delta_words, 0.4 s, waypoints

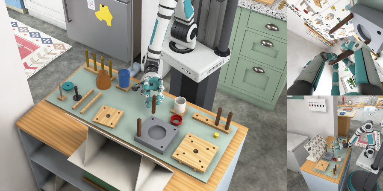R 54 1165 1133, 0 2 -100, 100 -1 0, 26, tips 0 -4 144, 39 -13 147, 16 24 150, -16 25 151, -73 -24 147. Base. Camera 1333, 1 71 70, 100 -2 0

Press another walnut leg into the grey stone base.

R left 1 down 6 near 1 tipaway 0 close 15t500508494i500500500m498493498r502493497l500500500 B500500500
